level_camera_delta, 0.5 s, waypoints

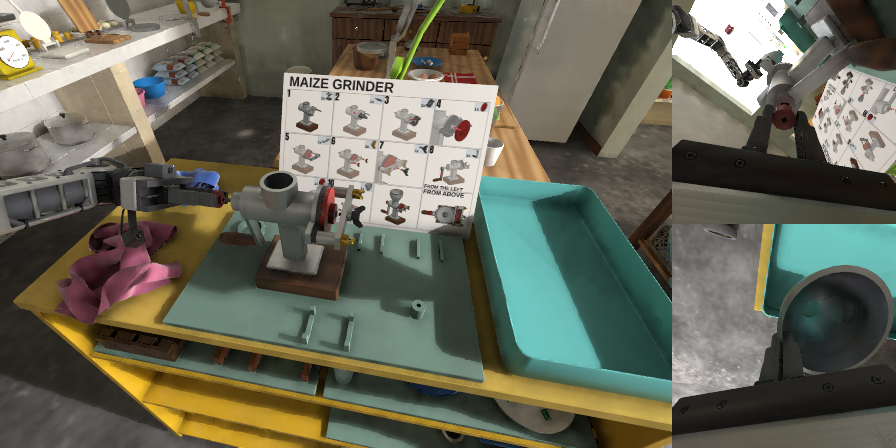R 465 236 190, -1 100 6, -26 -6 96, 2. L -195 309 402, 98 0 -19, 16 50 85, 27. Base. Camera 471, 0 67 74, 100 0 0

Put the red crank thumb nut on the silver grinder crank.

R500499500501500500499 L513501498500500500474 B500500500
